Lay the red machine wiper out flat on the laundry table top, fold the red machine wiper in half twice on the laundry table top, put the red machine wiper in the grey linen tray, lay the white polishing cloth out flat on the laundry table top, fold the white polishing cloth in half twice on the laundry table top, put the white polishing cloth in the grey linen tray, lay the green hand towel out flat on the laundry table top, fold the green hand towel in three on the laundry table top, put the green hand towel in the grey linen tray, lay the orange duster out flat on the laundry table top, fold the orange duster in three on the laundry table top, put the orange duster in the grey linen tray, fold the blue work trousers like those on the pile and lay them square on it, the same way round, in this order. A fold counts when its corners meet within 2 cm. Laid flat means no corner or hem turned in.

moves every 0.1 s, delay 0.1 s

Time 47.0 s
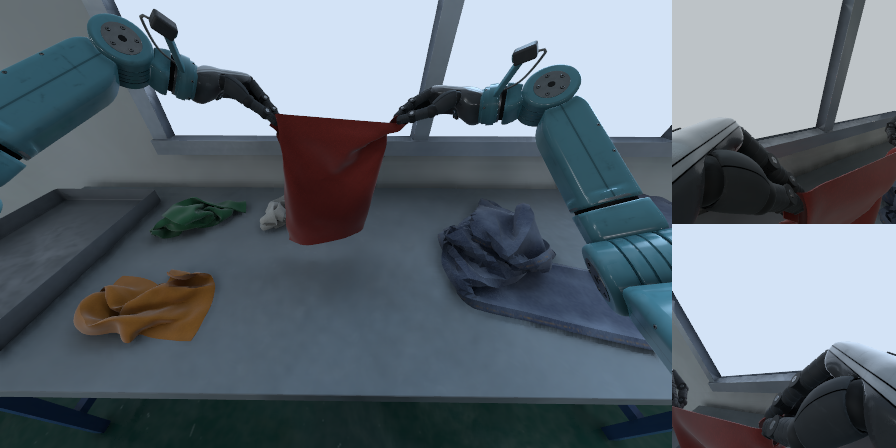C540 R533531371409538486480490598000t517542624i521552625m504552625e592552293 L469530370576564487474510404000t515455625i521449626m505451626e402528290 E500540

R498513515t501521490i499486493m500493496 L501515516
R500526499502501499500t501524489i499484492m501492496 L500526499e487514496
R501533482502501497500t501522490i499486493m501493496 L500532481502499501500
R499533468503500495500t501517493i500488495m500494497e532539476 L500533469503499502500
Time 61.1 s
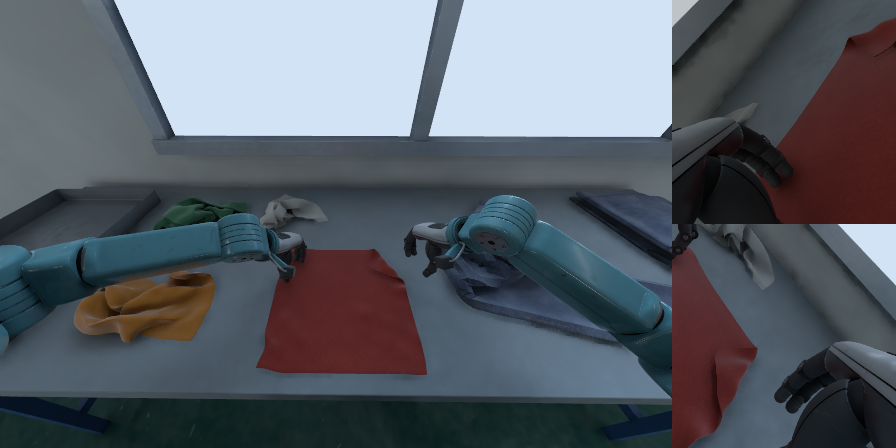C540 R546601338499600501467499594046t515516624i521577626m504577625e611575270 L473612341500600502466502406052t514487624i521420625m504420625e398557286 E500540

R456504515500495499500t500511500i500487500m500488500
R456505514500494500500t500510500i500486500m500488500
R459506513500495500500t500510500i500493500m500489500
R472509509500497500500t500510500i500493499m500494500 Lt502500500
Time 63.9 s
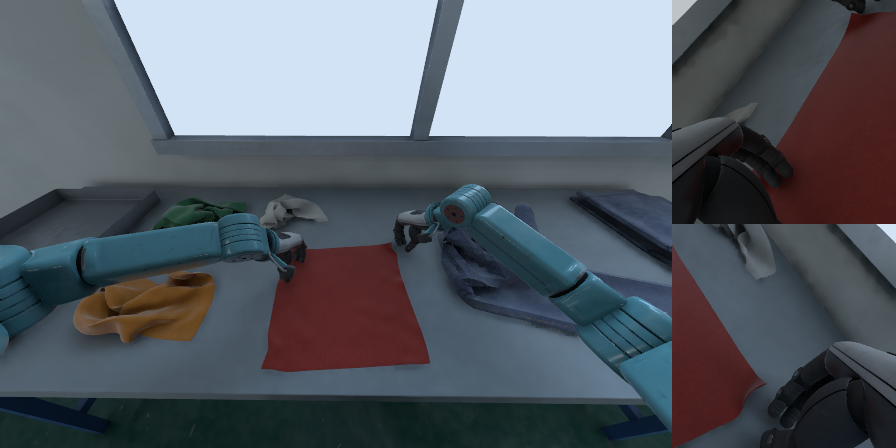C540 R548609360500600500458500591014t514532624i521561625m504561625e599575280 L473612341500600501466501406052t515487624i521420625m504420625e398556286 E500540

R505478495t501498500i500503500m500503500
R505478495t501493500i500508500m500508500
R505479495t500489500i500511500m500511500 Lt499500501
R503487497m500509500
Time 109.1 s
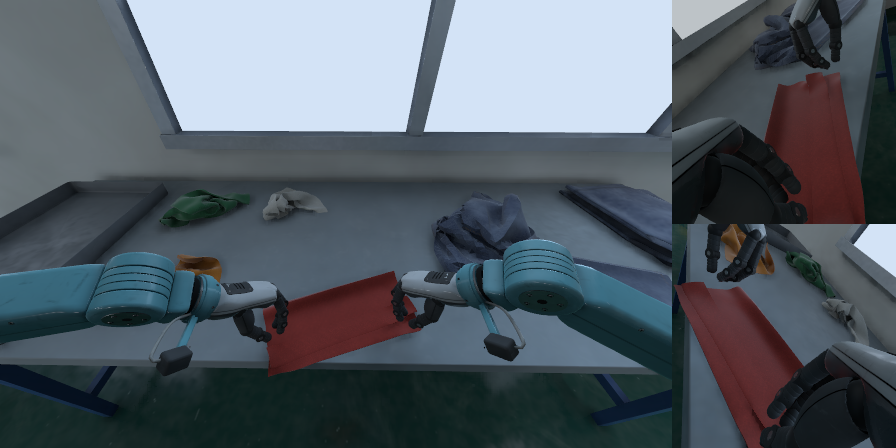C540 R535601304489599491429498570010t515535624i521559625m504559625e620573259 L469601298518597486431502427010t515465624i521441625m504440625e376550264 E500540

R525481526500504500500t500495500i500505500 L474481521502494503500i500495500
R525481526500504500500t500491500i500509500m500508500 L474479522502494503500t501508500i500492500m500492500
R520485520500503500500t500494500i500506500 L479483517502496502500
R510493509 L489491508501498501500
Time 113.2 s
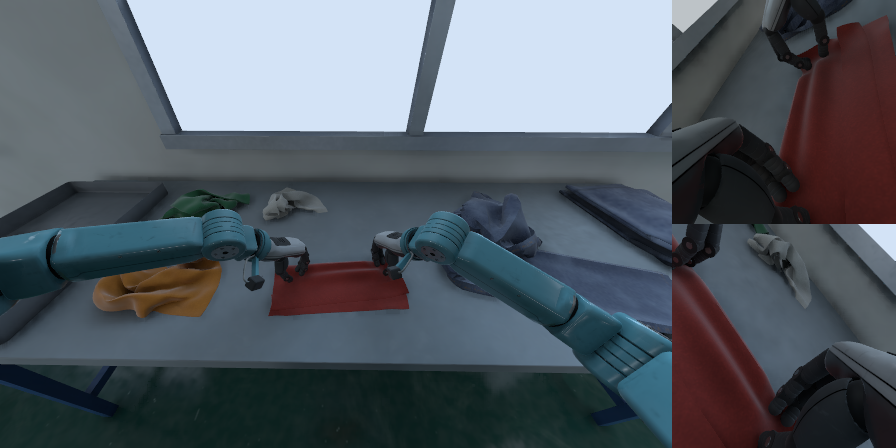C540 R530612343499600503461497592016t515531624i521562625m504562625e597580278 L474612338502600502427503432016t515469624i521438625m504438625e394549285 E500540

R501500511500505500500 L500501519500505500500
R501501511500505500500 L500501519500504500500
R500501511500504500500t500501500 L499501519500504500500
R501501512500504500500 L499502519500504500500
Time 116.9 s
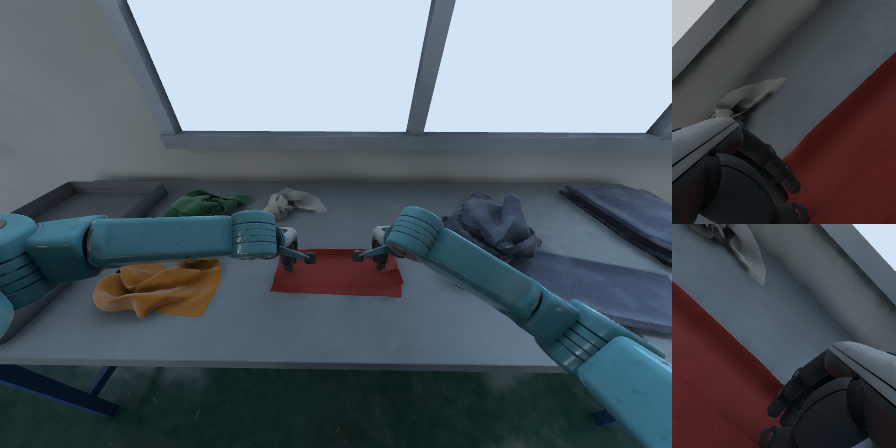C540 R526608342500600502500498600010t515534625i521559625m504560625e588582282 L471608340500600502499502400011t515466624i521440625m504440625e402549291 E500540

R499508501 L500510500
R500508501 L500510500
R500508500t500497500i500503500m500502500 L500508499t500503500i500497500m500497500e502501501
R500505498t500496500i500504500m500504500 L500505498t500504500i500496500m500496500
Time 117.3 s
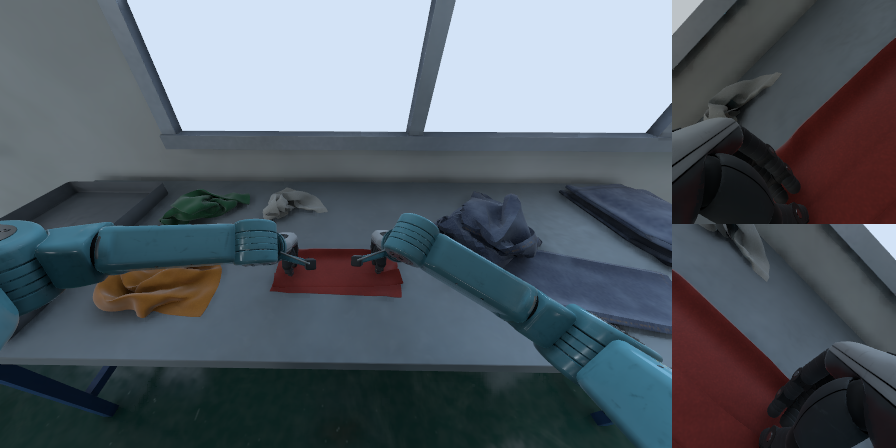C540 R526611342500600502500498600010t515534625i521559625m504560625e588583282 L472611340500600502499502400011t515466624i521440625m504440625e403551290 E500540

R500502496t500497500i500502500m500502500 L501503496t500503500i500498500m500498500
R500502495t500491500i500506500m500506500 L500503495t500510500i500494500m500494500
R500501495t500494500i500502500m500502500 L500503494t501508501i500498500m500498500
R500501495t500488500i500507500m500507500 L500503495t501514501i500493500m500493500
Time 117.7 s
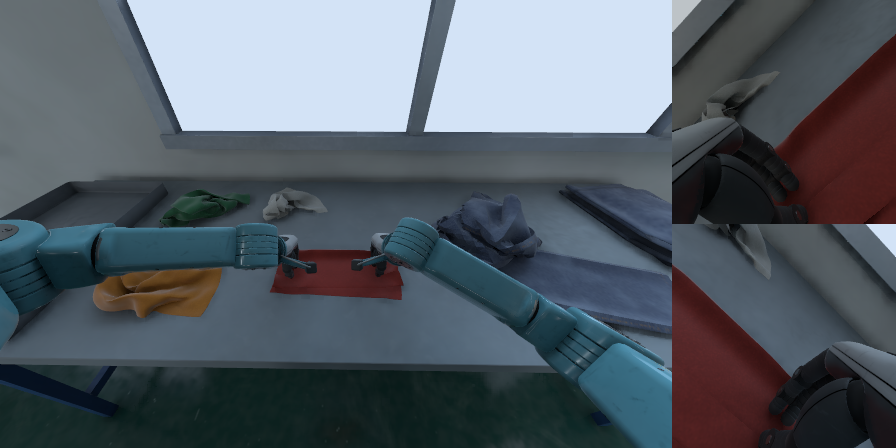C540 R526612341500600502500498600017t515531624i521564625m504564625e588584281 L472612339500600502499502400016t515467623i521436625m504436625e403550291 E500540

R500501495t500492500i500502500m500502500 L500503495t501510501i500498500m500497500
R500501495t500488500i500507500m500507500 L500503495t501516500i500493500m500492500
R500501495t500492500i500503500m500503500 L499503494t501511501i500498500m500498500
R500501495t500488500i500508500m500508500 L499503494t501515500i500493500m500493500
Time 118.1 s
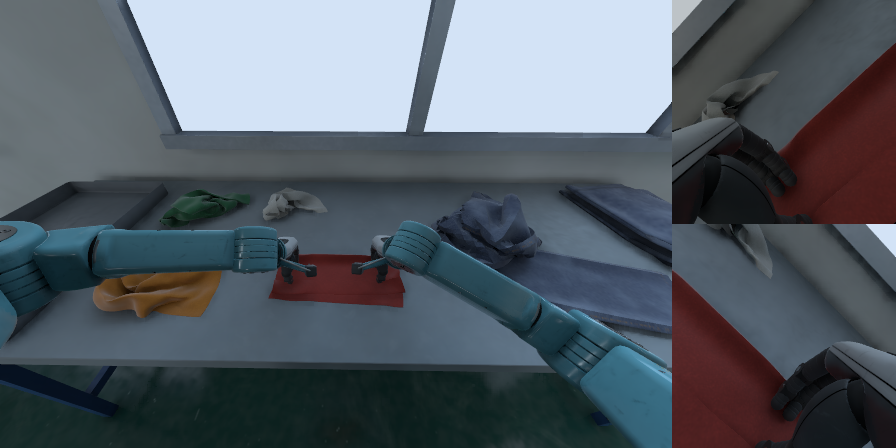C540 R526612338500600502500498600036t515520624i521571625m504571625e589584280 L472612337500600502499502400036t515480624i521429625m504429625e402550290 E500540

R500501495t501487499i500509500m500509500 L499503494t501516500i500491500m500491500
Rt501488499 L499503496t501515499m500492500
Ri500505500
Rt500496500i500504500 Lt500507500i500497500m500497500
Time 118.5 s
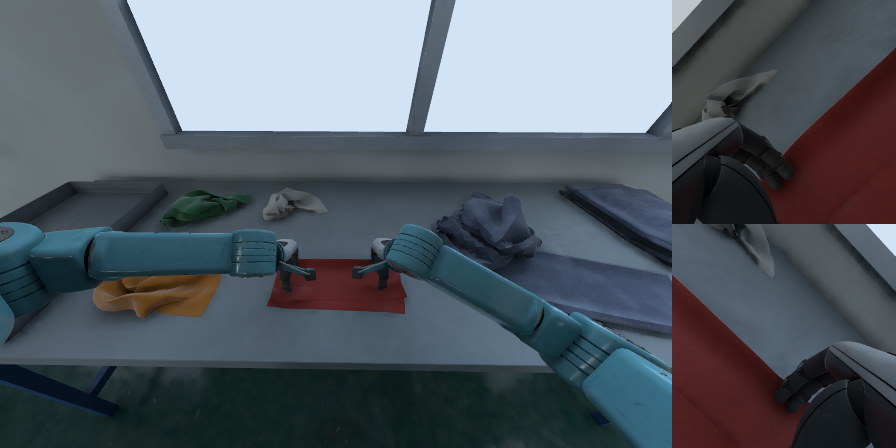C540 R526612337500600502500498600054t516509623i521578625m504579625e589585280 L472612336500600502499502400054t516491624i521422625m504422625e402551290 E500540

Rt500502501i500498500m500499500 Lt499498501i500502500m500501500
Rt500511501i500493499m500496499 Lt500489501i500507499m500503500
Rt500518500i500489499m500494499 Lt500481499i500511498m500505499
Rt500518499i500490499m500494499 Lt500481498i500510498m500506499
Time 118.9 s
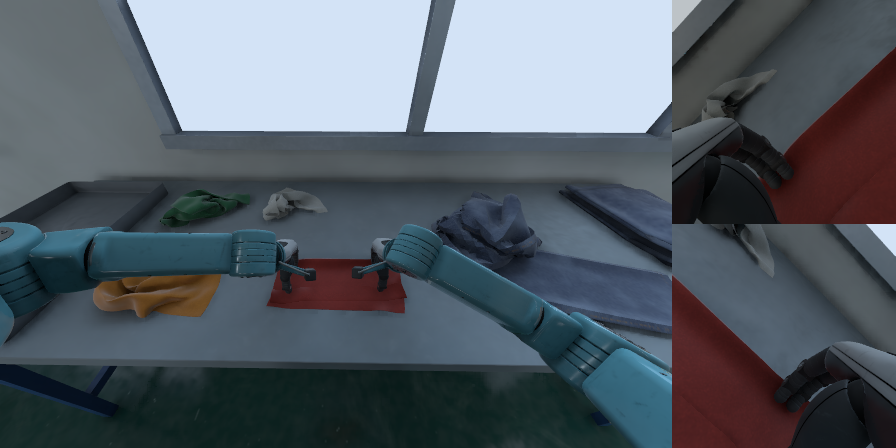C540 R526612337500600502500498600049t516512624i521574625m504577625e589585280 L472612335500600502499502400050t516489624i521426625m504423625e402551290 E500540

Rt499498501i500508501m500504501 L499503500t500488499i500506500m500505500
Rt499491501i500512501 Lt500509501i500488502m500494501
Rt499488501 Lt500514502m500492501
Rt500491500 Lt500516502
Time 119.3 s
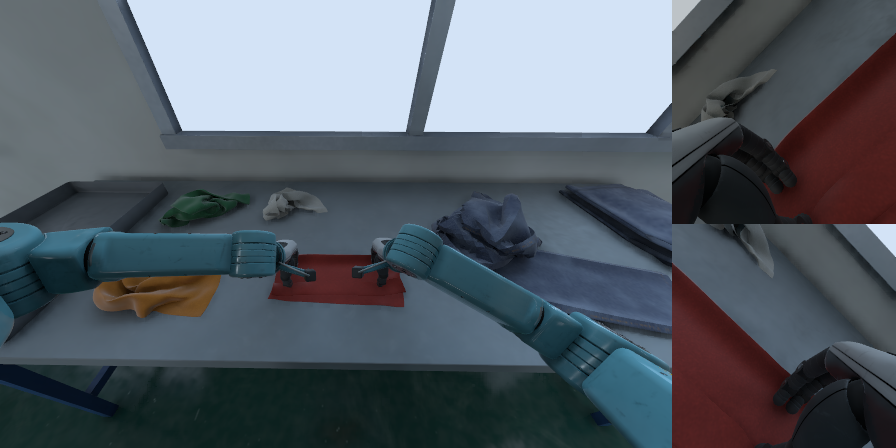C540 R526611337500600502500498600045t515518624i521577625m504579625e589584280 L472612335500600502499502400033t515476623i521431625m504426625e402551290 E500540

Rt500493500 Lt500512501
Lt500509500
hold
Rt500499500
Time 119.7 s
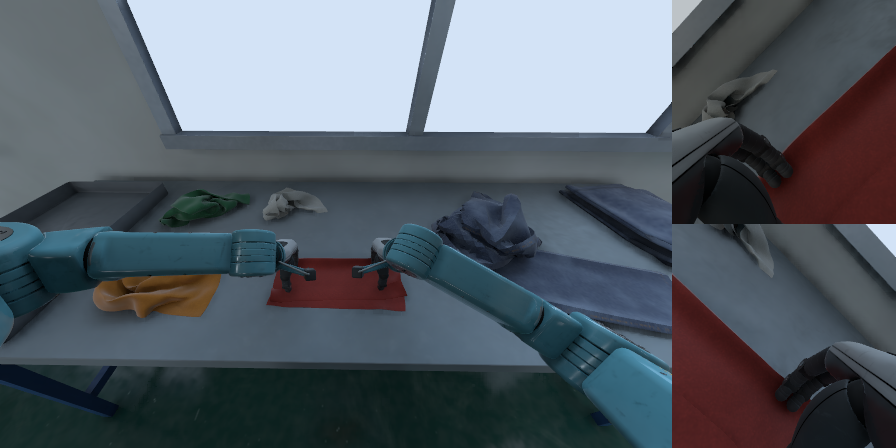C540 R526612337500600502500498600055t515510624i521580625m504580625e589584280 L472611335500600502499502400055t515490625i521420626m504420625e402551290 E500540

Lt500502500
Rt501496500i500504500m500505500 Lt501506500i500495500m500495501
R500501497t501495500 L500503497m500494501
R500501495t501495500i500505500m500504500 L500503495t501507500i500494500m500492500
R500501495t500491499i500509500m500505500 L499503494t501511499i500491499m500489499
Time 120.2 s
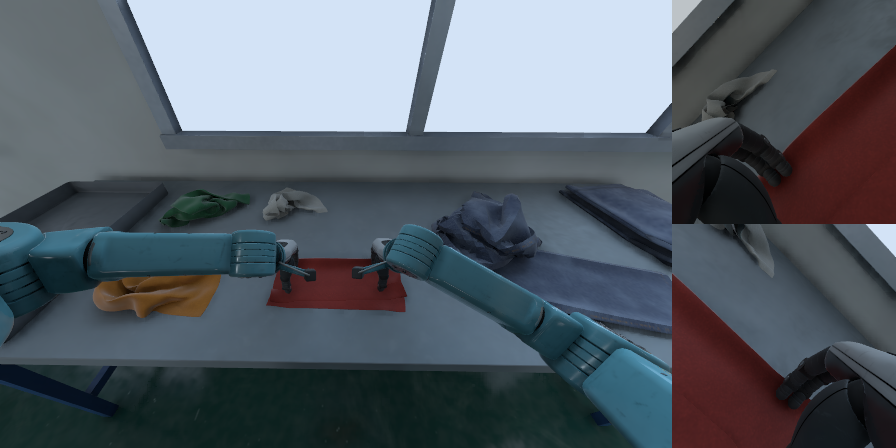C540 R526611336500600502500498600059t515509624i521582625m504584625e590585279 L472611335500600502499502400059t515491625i521418626m504417626e402551290 E500540

R500501495t500493499i500507500m500503500 L499504494t501510499m500492499
R500501494t500488499i500512500m500507500 L499504494t501515498i500488499m500488499
R500501495t500492500i500508500m500504500 L499504494t500513499i500491500m500491500
R500501495t500489499i500512499m500508500 L499503494t500518498i500486499m500487500
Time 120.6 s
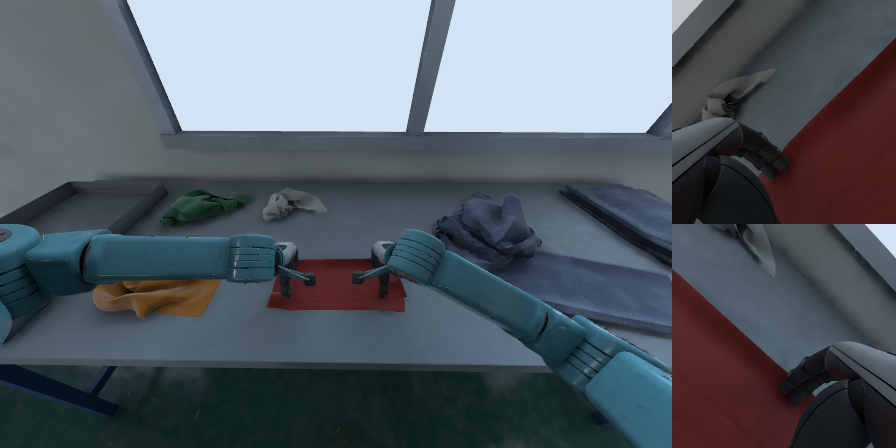C540 R526612334500600502500498600078t515499624i521593626m504590625e590585279 L472612333500600502499502400078t516499624i521408625m504406625e401551290 E500540

R500500495t500498500i500508499m500505500 L499503494t500510499i500495500m500498501
R500500495t500495500i500508499m500509500 L499502494t500511497i500495500m500497500
R500500496t500500501i499500500m500505500 L499502494t500507498i500499501
R499500495t500495500i500502500m500508500 L500501494t500508497i500497500m500494500
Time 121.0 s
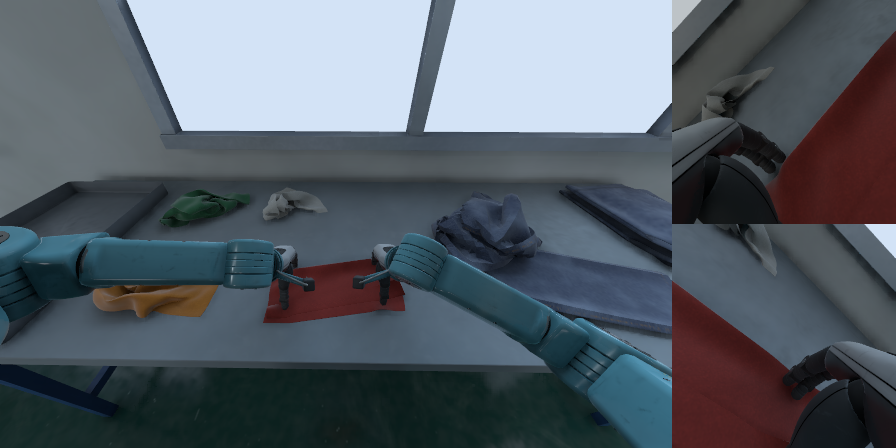C540 R526612332500600502500498600094t515492624i521604624m504599626e591586278 L472612330500600502499502400096t516515622i521398625m504399625e400551289 E500540

R499500496t500496499i500502500m500507500 L500501495t500505498i500497499
L500500497t500501499
Ri500501500 Lt499495502
Lt500492503
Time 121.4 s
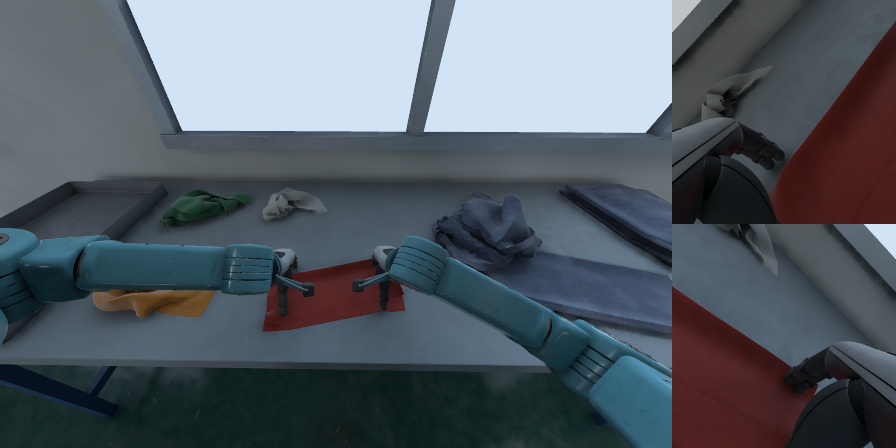C540 R526612330500600502500498600096t515488623i521606624m504606626e591586277 L472612329500600502499502400096t516520619i521395624m504394625e400552289 E500540

Lt500493503
Lt500494502
hold
Lt500496501
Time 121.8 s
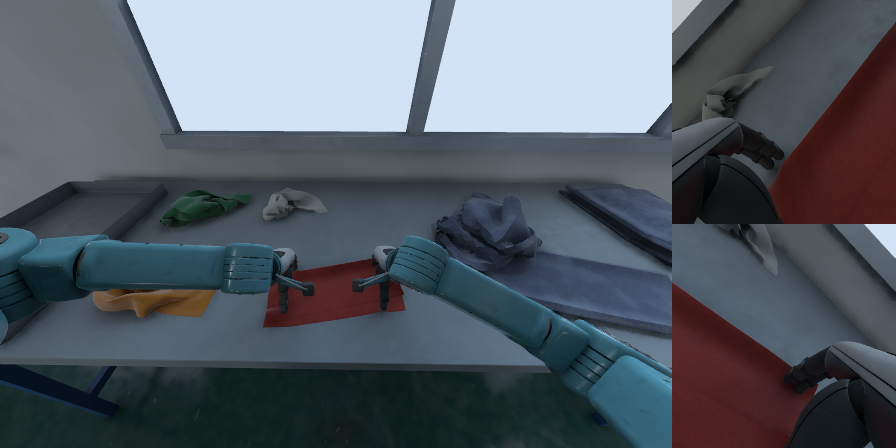C540 R526612330500600502500498600096t515488623i521606624m504607626e591586277 L472612329500600502499502400096t515513622i521394624m504394625e400552289 E500540

hold
Lt500497501
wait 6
Lt500497500
Lt500496501
hold
Lt501496501
hold
Lt501496501
hold
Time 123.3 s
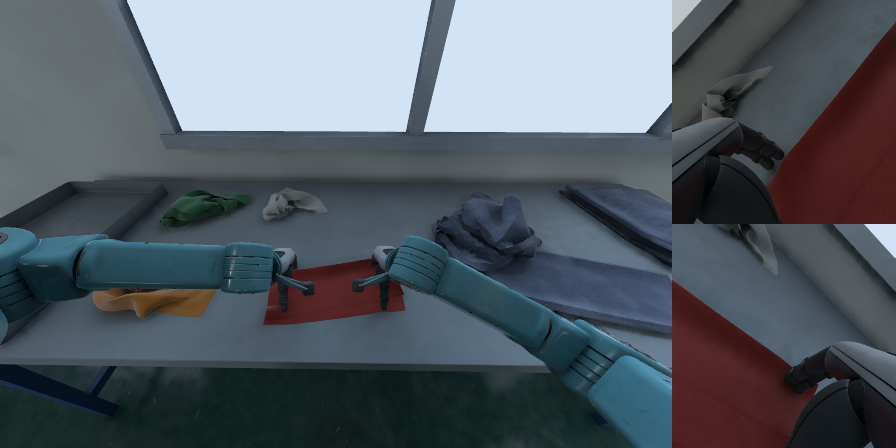C540 R526612330500600502500498600096t515488623i521606624m504607626e591586277 L472612329500600501499501400096t515509623i521394624m504394625e400552289 E500540

Lt501497500
Lt501498500
hold
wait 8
R500495500 L500496500
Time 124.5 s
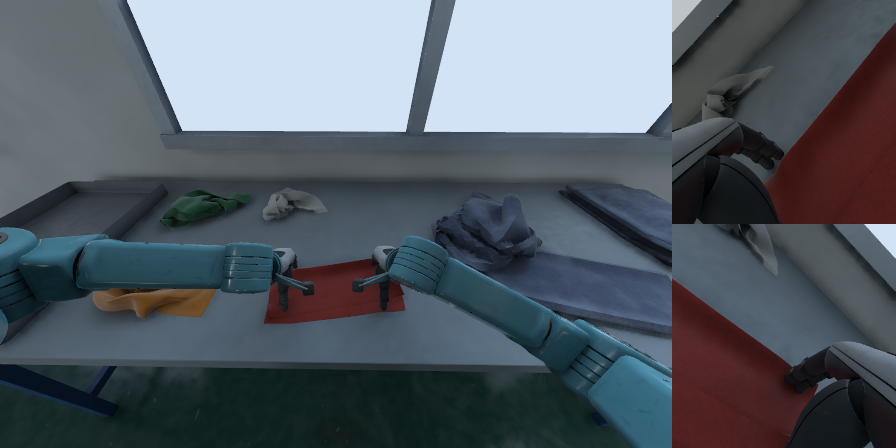C540 R526612330500600502500498600096t515488623i521606624m504607626e591586277 L472612329500600502499502400096t516509623i521394624m504394625e400552289 E500540

R501489500 L500490501
R500486501 L500486501t500501500e500490502
R501487501500499500500t500503501i500496501m500496500e501492506 L500486501t499499501i500503501m500504500e499489501
R506491501500493500500 L499489501500506500500t499500501m500503500
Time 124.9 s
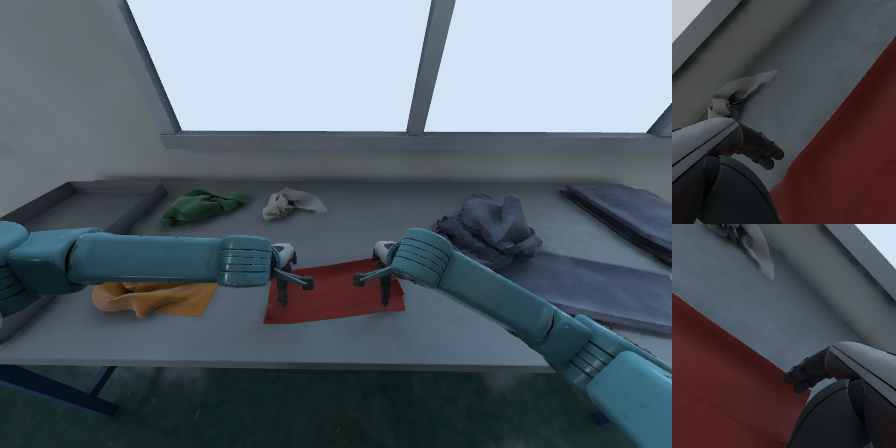C540 R526607330500600502499498600096t515488623i521605625m504606626e591584279 L471607329500600502499502400096t516509623i521395624m504395625e400548289 E500540

R511494501500487500500t500507501i500495501m500498500 L498491501500512500500t499497501i500505501m500506500
R514496501500483500500i500496500m500496500 L498493500500514500500m500504500
R514496502500482500500t500506500i500494500m500496500 L497494501500515500500t500496500i500504500m500502500
R515497502499482500500t500505500i500495500m500496500 L497494501500515500500t500498500i500501500m500501500
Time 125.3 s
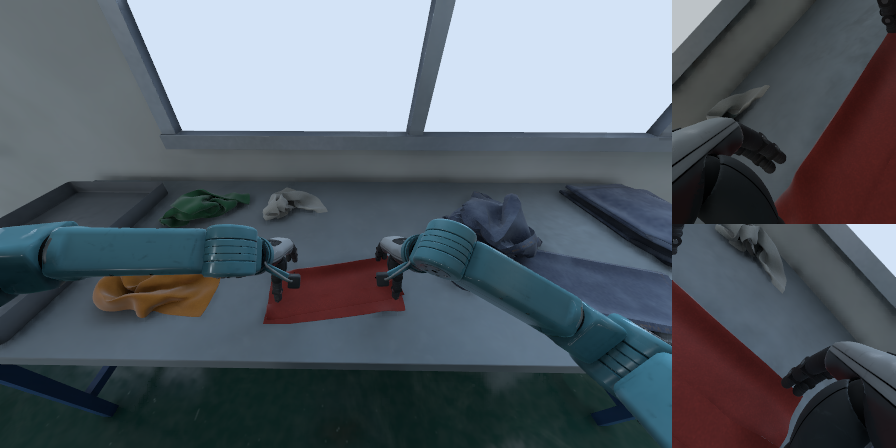C540 R531605331500600502477498597088t515496624i521597625m504600625e600580276 L470604329500600502480502402090t515505624i521401625m504400625e395546286 E500540

R515497501499482499500t500506500i500495500m500494500 L496494501499515500500t500493501i500505501m500503500
R515497502500482500500t500505500i500495500 L497494501499515500500t500497500i500503500
R515497502500482500500t500506500i500495500m500494500 L497494502500515500500t500495500i500505500m500505500
R515497502499483500500t500506500i500495500m500495500 L497493501500514500500m500505500e492491493
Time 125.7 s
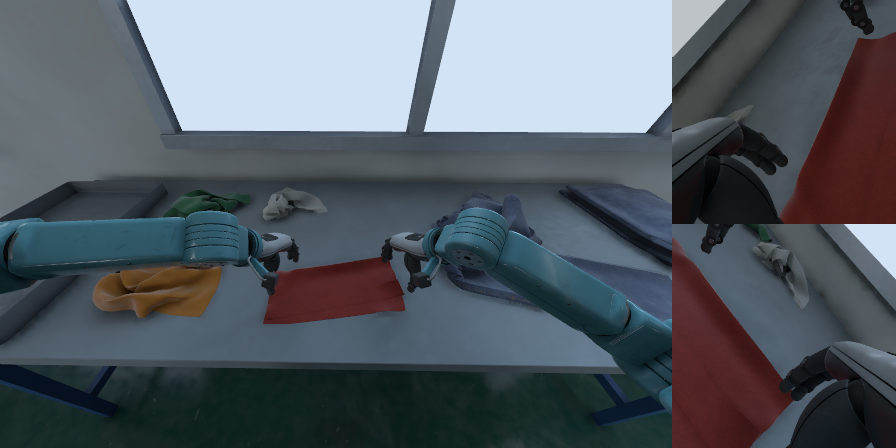C540 R537603332500600502455498589077t515502624i521592625m504595625e606577273 L469602330500600501462501408082t515501625i521405626m504403625e391544283 E500540

R515497502499483500500t500506500i500495500m500493500 L496493500499514500500t500496500i500504500m500505500
R515497501499482500500t500506500i500495500 L496493500499515500500t500496500i500505500m500505500
R514496501500482500500t500505500i500495500m500493500 L496493501500515500500t500496500i500505500m500505500
R514496501500482500500t500505500i500495500 L497493501499515500500t500496500i500505500m500505500
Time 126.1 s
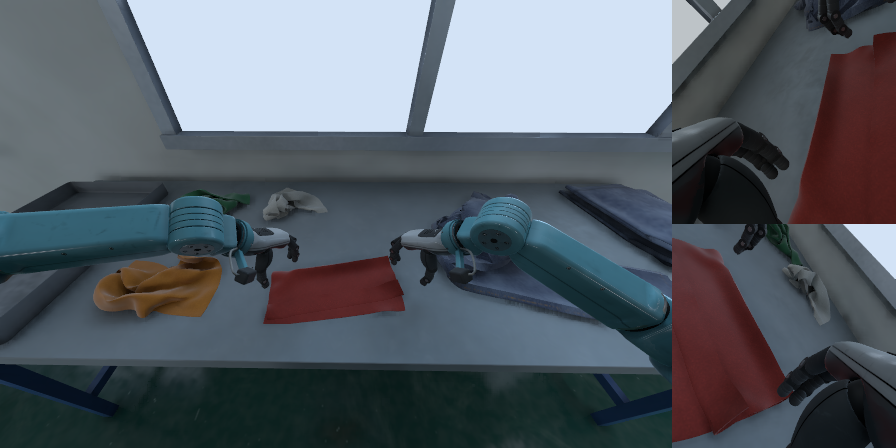C540 R543602332500600501434500575063t515509624i521585625m504588626e612572270 L468599330500600501443501418071t515496625i521410625m504409625e388541280 E500540

R514496502500482500500t500505500i500495500m500493500 L497494501499515500500t500496500i500505500m500505500
R514496502499483500500t500504500i500495500 L496494501500515500500t500496500i500505500m500505500
R513497502499484500500t500504500i500495500m500495500 L496494501500513500500t500496500i500505500m500505500
R508498501500489499500t500504500i500495500m500495500 L498496500500508500500t500496500i500504500m500505500
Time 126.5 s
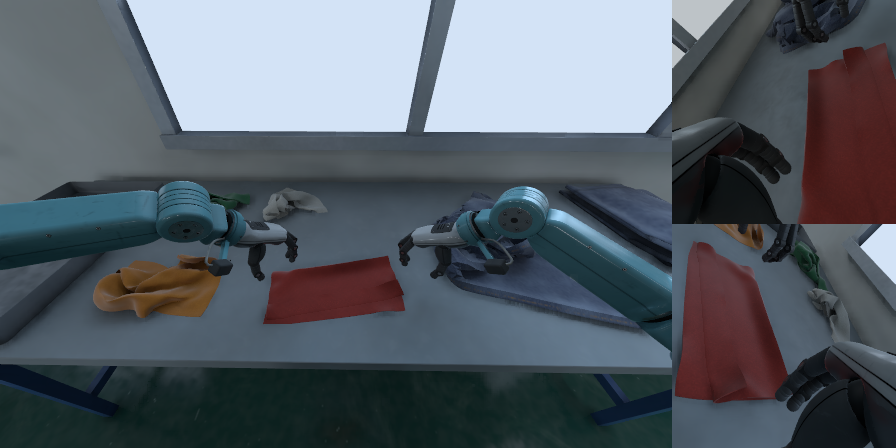C540 R549601333500600500417500556050t515514624i521579625m504580626e615569269 L466596330500600500427500432060t515491625i521417625m504415625e386539278 E500540

Rt500499500i500499500m500499500 L500498500t500496500
R500500500t500506499i500496499m500497499 L500499500500501500500t500495500i500503500
Rt500501500i500499500m500498500 L500500500t500499500i500501500
Rt500503500i500498500m500498500 Lt500497500i500502500m500502500
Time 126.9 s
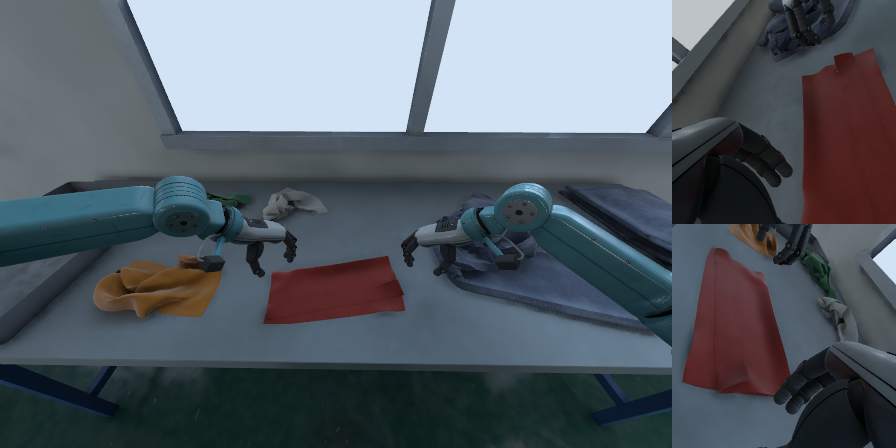C540 R550600333500600501413500550042t515518624i521575625m504576625e615569269 L466595330500600500423500436051t515486625i521421625m504419625e386539278 E500540

R497500500499503500500i500500501m500499500 Lt500501500i500499500m500501500
R492500499497509498500t500503500i500498500m500499500
R488500498496514496500t500501500i500499500m500499500 Lt500501500m500499500
R486501497495515496500t500502500i500498500m500499500
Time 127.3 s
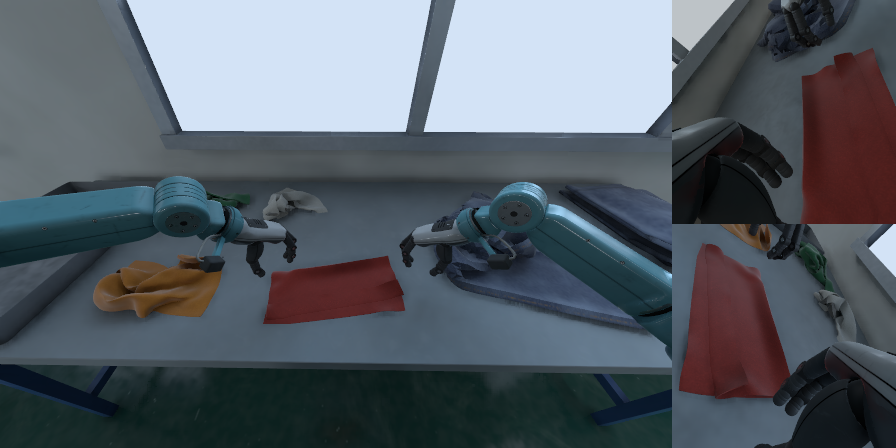C540 R548600333502600498418503557039t516520624i521573625m504575625e614569270 L466595330500600500423500436051t515487625i521420625m504420625e386539278 E500540

R487501497495515496500t499500500i501500500m500499500
R486500497496515496500t500503500i500498500m500499500
R487500498496515496500t500500501i500500499m500499500
R487501498495515496500t500503500i500498500m500499500
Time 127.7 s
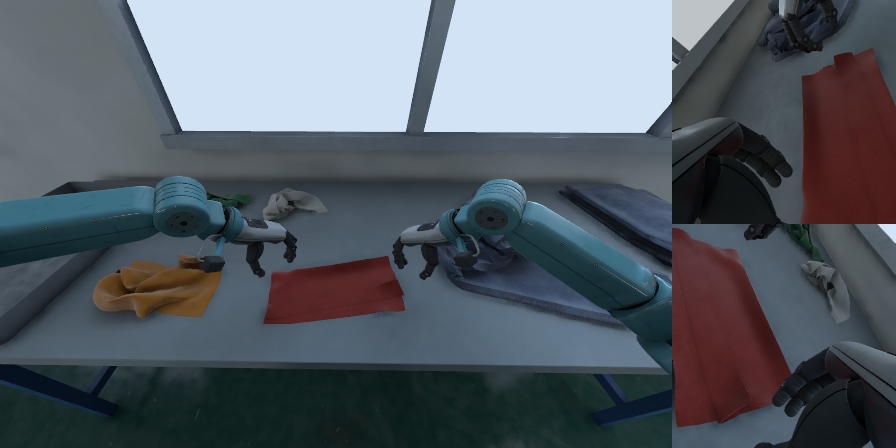C540 R542601331507599489435513575036t515522624i521572625m504573625e609569276 L466595330500600500423500436052t515487625i521420625m504420625e386539278 E500540

R487501498495515496500t500499500i500501500m500499500
R487501498496515496500t500499500m500499500
R487501498496515496500t500499500i500500501m500499500e485498514
R487502498495515496500t500501500i500499500m500499500
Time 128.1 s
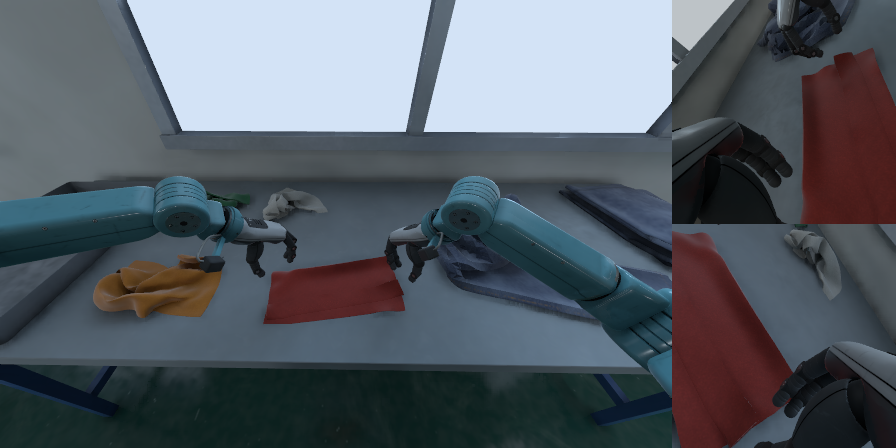C540 R537601330509598481452521585036t515521624i521572625m504572625e604570280 L466595330500600500423500436052t515487625i521420625m504420625e386539278 E500540

R490504499496512497500t500501500
R494508499
R498511499
R500513499
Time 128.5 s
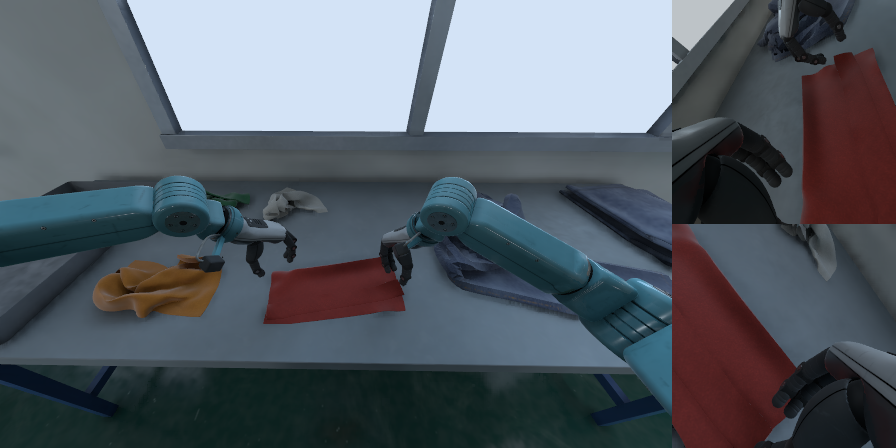C540 R534604329510597476464526590034t515522624i521571625m504572625e599570283 L466595330500600500423500436052t515487625i521420625m504420625e386539278 E500540

R499514499
R499513500
R499510500
hold
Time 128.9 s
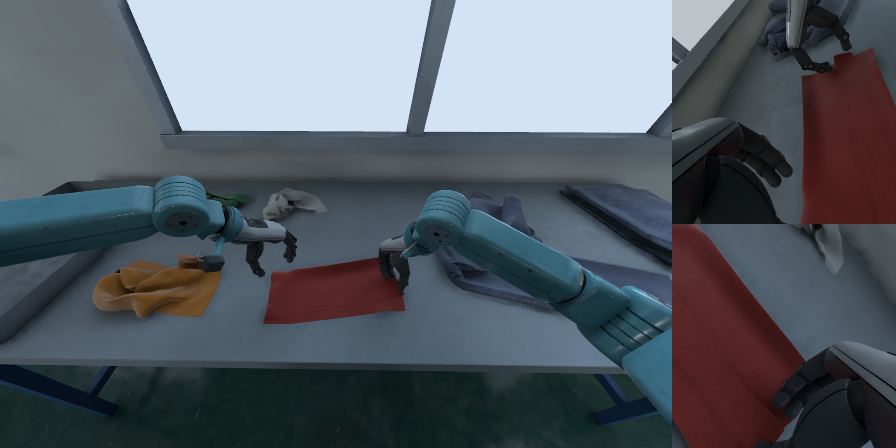C540 R534609329510597476464526590034t515522624i521571625m504572625e599573282 L466595330500600500423500436052t515487625i521420625m504420625e386539278 E500540

hold
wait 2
Rt500504500i500496500m500496500
R500500499t500507499m500498500
Rt500501500i500499500
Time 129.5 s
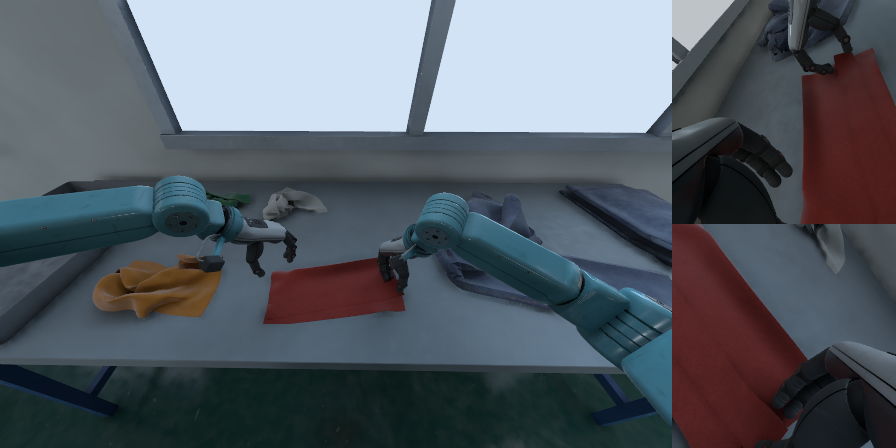C540 R533609329510597476464526590028t515525624i521568625m504569625e599573282 L466595330500600500423500436052t515487625i521420625m504420625e386539278 E500540

Rt500503500i500498500m500498500
Rt501511497i500492498m500495499
Rt500501500i500499500m500499500
Rt500506498i500496499m500498499
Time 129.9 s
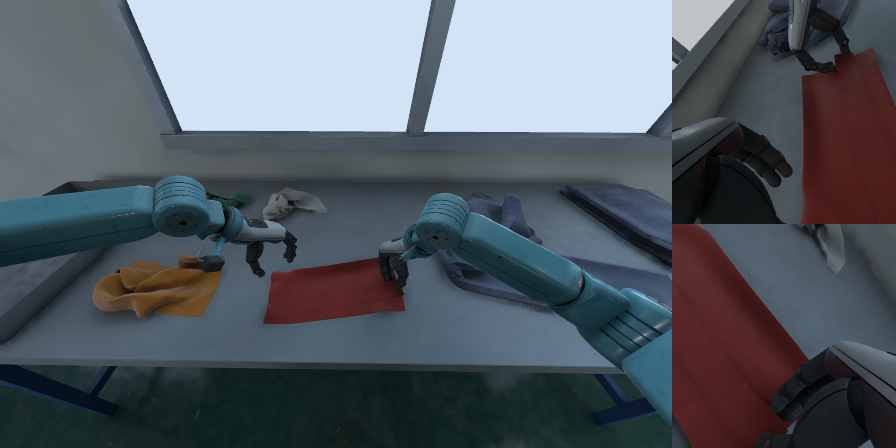C540 R533609329510597476464526590017t516532623i521563624m504566625e599573282 L466595330500600500423500436052t515487625i521420625m504420625e386539278 E500540

R500499500t499496502i500501501m500499501
Rt500500501m500499500
Rt501511497i499493498m500496499
Rt500499500i500501500m500499500
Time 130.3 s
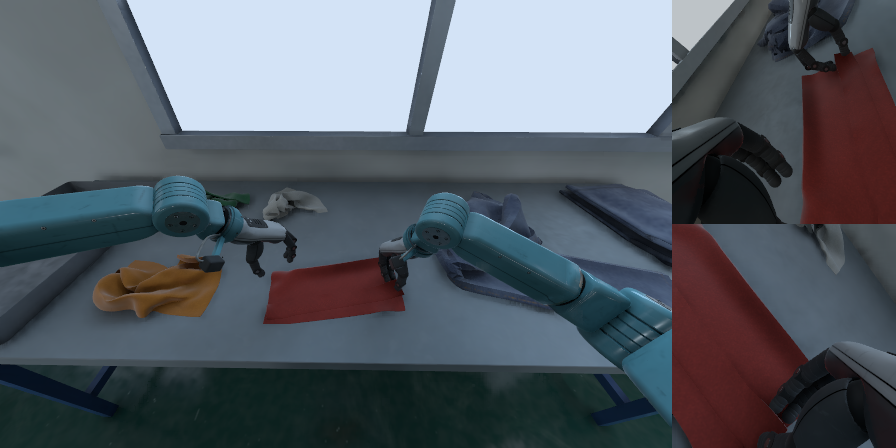C540 R534609329510597476464526590015t516533623i521562625m504565625e599573282 L466595330500600500423500436052t515487625i521420625m504420625e386539278 E500540

Rt500506498i500496499m500498499
Rt501513496i500492498m500495499
R500500499t502523491i499485495m500492497
Ri499488495
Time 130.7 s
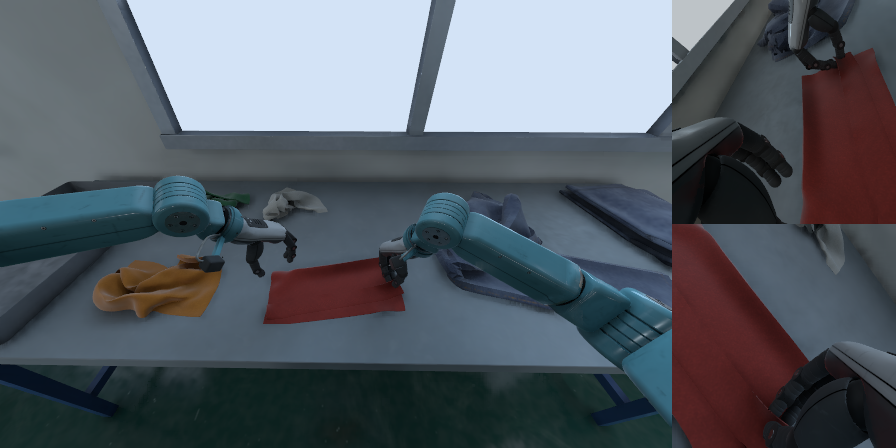C540 R533609329510597476464526590000t516543621i521556623m504559623e599573282 L466595330500600500423500436052t515487625i521420625m504420625e386539278 E500540

R500500499t502515493i500488495m500494498
R500500499t502515493
Rt502516493
Ri498487495m501495498
hold
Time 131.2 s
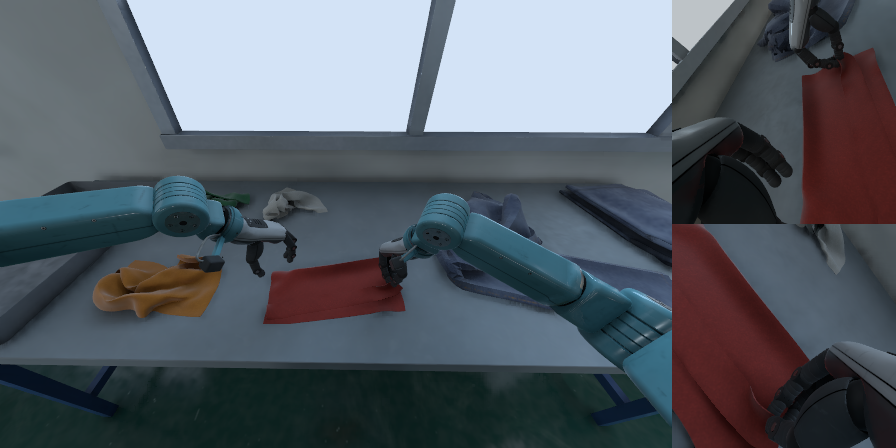C540 R533609328510597476464526590000t517544620i522557623m504558623e599573282 L466595330500600500423500436052t515487625i521420625m504420625e386539278 E500540

Rt502517493i499486495m500494499
Rm500494498
Rt502518492i500485494
Rt502518491i499484493m500493497
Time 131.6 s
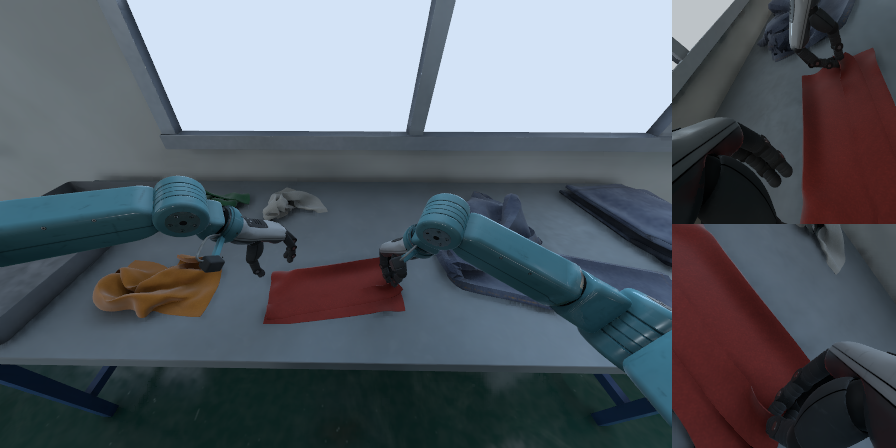C540 R533609328510597476464526590000t516545621i521557624m504557624e599573282 L466595330500600500423500436052t515487625i521420625m504420625e386539278 E500540

hold
Ri498484493
hold
hold
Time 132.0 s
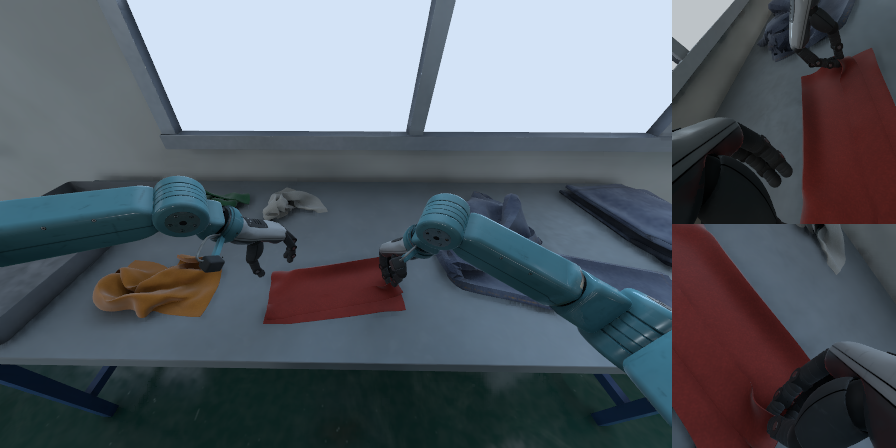C540 R533609328510597476464526590000t515546621i522556624m504556624e599573282 L466595330500600500423500436052t515487625i521420625m504420625e386539278 E500540

Rt504518492
Ri500484493
hold
Ri499483493m501494498
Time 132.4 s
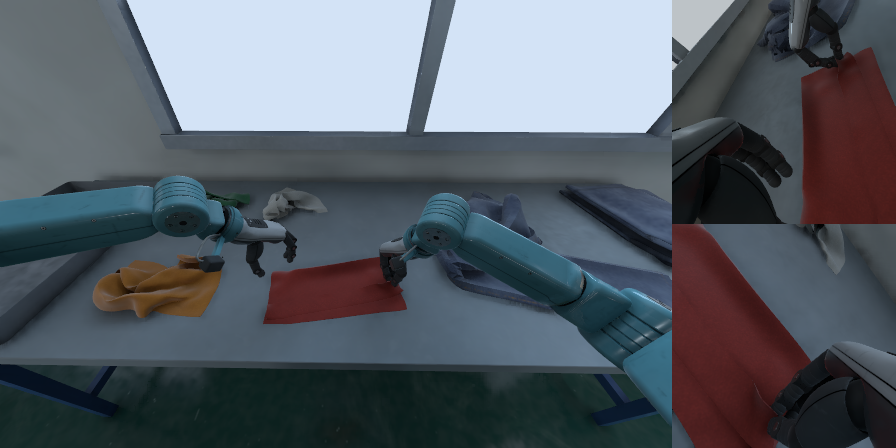C540 R533609328510597476464526590000t515546621i521556625m504555623e599573282 L466595330500600500423500436052t515487625i521420625m504420625e386539278 E500540

R500499498502500501500
R501495496506501503500t504518491m501493497
R502492494510502504500t505519491i500483493
R503491492511502504500
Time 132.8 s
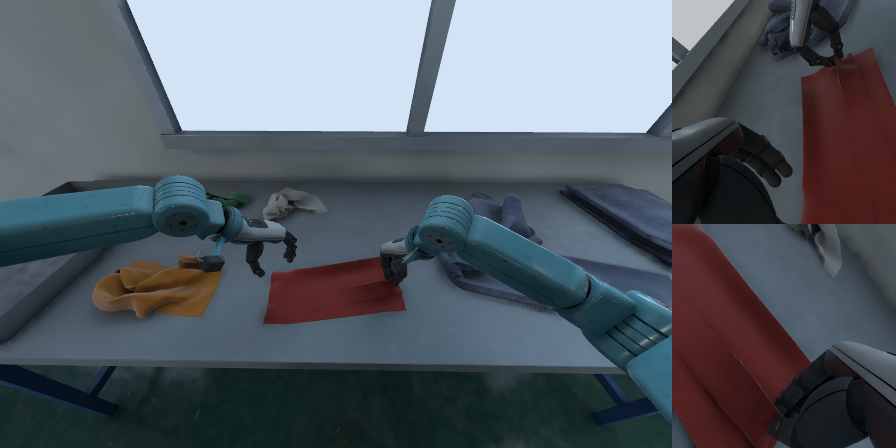C540 R534608328508598479464522591000t513546621i519556624m505555624e600573280 L466595330500600500423500436052t515487625i521420625m504420625e386539278 E500540

R502491491511501504500
R502492491511501504500m500493497
R502494491510501504500
R503496490507501503500
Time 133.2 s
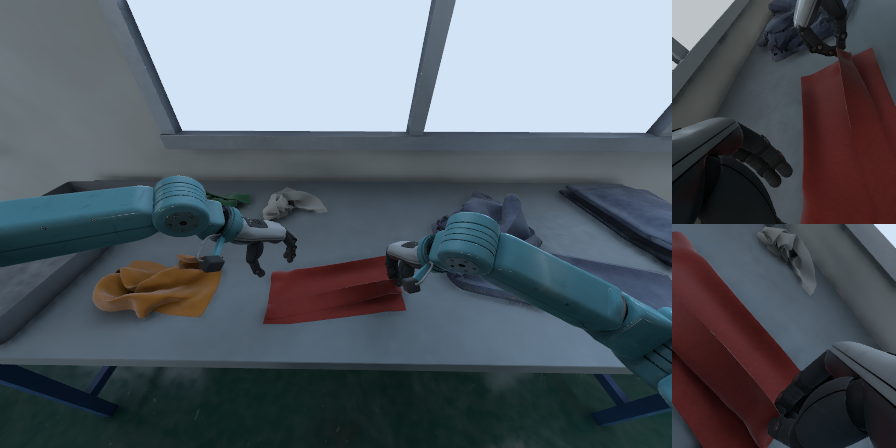C540 R534604324501600498466503594000t513545622i519555625m505554624e608574273 L466595330500600500423500436052t515487625i521420625m504420625e386539278 E500540

R503497490504500502500t505520490i500483492
R502498490503500501500
R501498490503500501500
R501498489504500501500i503483493
